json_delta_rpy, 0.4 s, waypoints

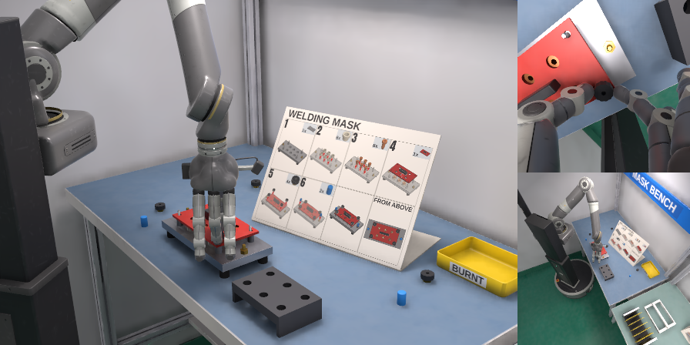R 130 -372 94, 0 -1 -100, -95 -31 0, 25, tips 0 -25 176, 30 102 174, 0 23 178, -30 99 175. Base. Camera -993 -842 685, 89 30 -36, 31 -95 -3

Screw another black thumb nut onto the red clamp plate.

{"arm": {"position": {"x": -0.2, "y": 0.3, "z": 12.2}, "rotation": {"roll": 0.5, "pitch": 0.2, "yaw": -0.4}, "grip": 0.28, "thumb": {"thumb_x": 0.0, "thumb_y": -9.5, "thumb_z": -0.4}, "index": {"index_x": 0.0, "index_y": 13.4, "index_z": -9.5}, "middle": {"middle_x": 0.0, "middle_y": 10.5, "middle_z": -0.4}, "ring": {"ring_x": 0.0, "ring_y": 17.3, "ring_z": -11.2}}}
